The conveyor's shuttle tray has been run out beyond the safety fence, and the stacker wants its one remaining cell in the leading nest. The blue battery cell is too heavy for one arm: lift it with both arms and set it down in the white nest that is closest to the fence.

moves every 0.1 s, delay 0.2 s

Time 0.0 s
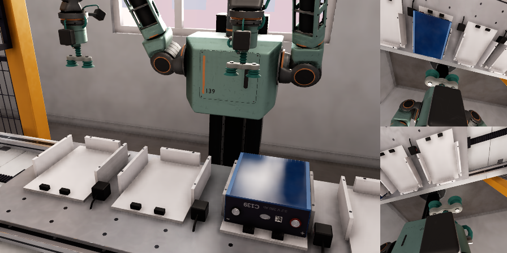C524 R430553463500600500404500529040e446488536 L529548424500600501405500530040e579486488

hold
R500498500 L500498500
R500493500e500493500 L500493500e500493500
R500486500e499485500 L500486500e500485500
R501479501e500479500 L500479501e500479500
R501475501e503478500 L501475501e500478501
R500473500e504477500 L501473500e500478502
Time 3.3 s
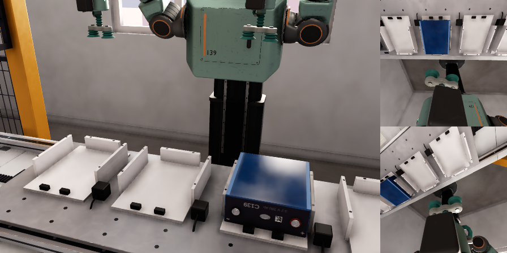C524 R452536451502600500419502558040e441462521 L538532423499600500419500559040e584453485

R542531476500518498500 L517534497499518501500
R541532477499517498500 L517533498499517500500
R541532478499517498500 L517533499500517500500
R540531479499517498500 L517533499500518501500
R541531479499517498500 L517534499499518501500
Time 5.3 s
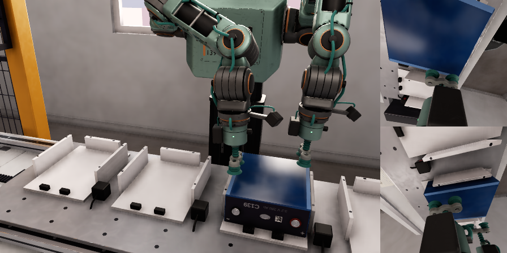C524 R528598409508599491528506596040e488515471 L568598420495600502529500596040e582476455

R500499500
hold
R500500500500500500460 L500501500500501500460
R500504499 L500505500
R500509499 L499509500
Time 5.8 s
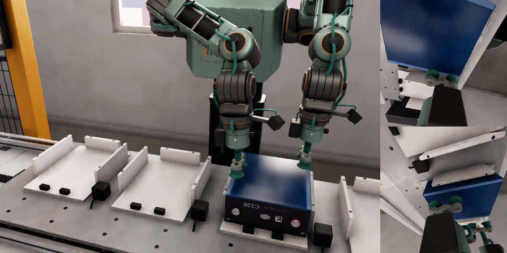C524 R529598409508599491529507595040e488515471 L569599420495600501530500596040e582476455

R501514499 L499513500
R501516499500501501500 L499516500
R501514499 L499514500
R501511499500500500500 L500510501
R501508500 L500506501
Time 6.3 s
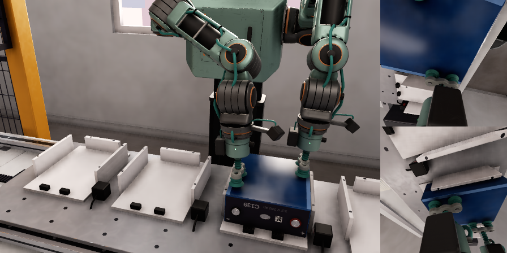C524 R529605408507599491530507595000e490520470 L568605420495600502530500595000e581481451

R500507501 L500507501
hold
R500506501
R500504501 L501505500
R500501502 L501502500
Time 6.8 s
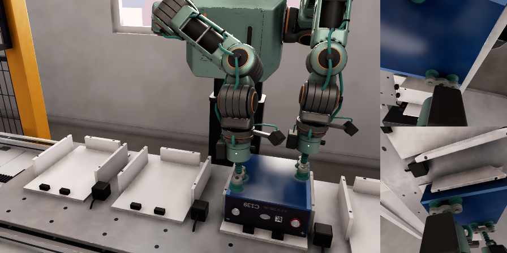C524 R529606407507599491530506595000e492522470 L568606420495600502530500595000e581482451

R500496502 L501496500
R500489502 L501490500
R500481501 L501482499
R500472501 L501474499
R500463501 L501465501
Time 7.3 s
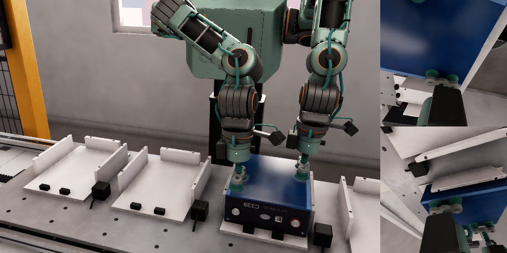C524 R529606407507599492530506595000e491520471 L568605420495600503530499595000e581480452

R499450504 L501454502
R498451504499500499500 L500454503
R498457503 L500460502
R499470503 L501471502499499499500
R500476502 L501478500
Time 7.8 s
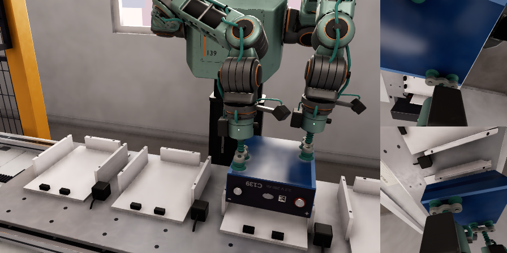C524 R529589407506600492530506595000e492510473 L568589419495600503531499595000e584470461

R500483503 L501485502
hold
R499487505 L500489504
hold
L500490503e504501498
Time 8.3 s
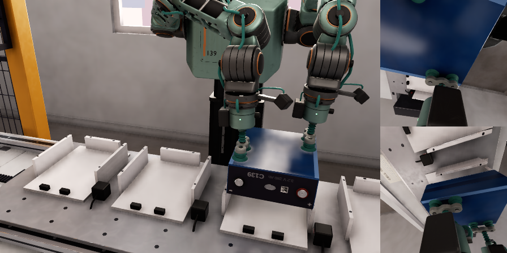C524 R529586406506599492530506595000e492508473 L568586418495600502530500595000e584468463

Le520502494
Le536505490
Le553510485
Le557507488
Le586524474
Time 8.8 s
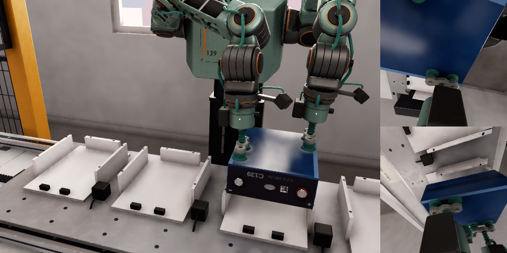C524 R529586406506599492530506595000e492508473 L568586418495600502531500595000e585468463

Le568529477
Le554523485
L498490505e573546472
Le554544477
Le547547479
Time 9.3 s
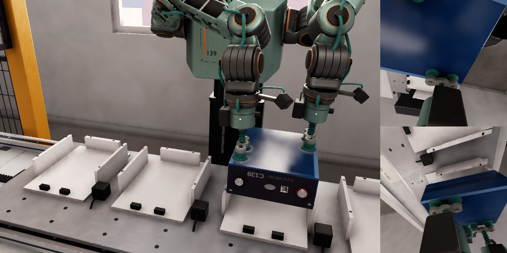C524 R529585406506600492530506595000e492508474 L568585418496600502531500595000e611477455

R499489505 L499490504e528535487
R495489506 L495491505e507514495
R487487509 L487490508499499502500e497503498
R478486513 L479489511e490498498
R471487516501500499500 L472489514499499503500e485498497
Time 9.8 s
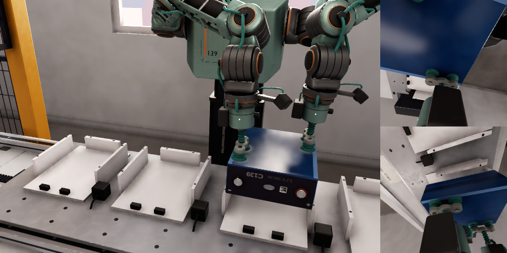C524 R528586406505600492530506595000e490507473 L567586419495600502531500595000e623491448

R465487518 L466489516499498504500e481497497
R460487519502499500500 L460489517498499504500e477498496
R456487519502499500500 L455489518497499505500e474500495
R453487519502499500500 L453489519497499506500e472499496
R453486520502500500500 L453490520496500507500e471499498
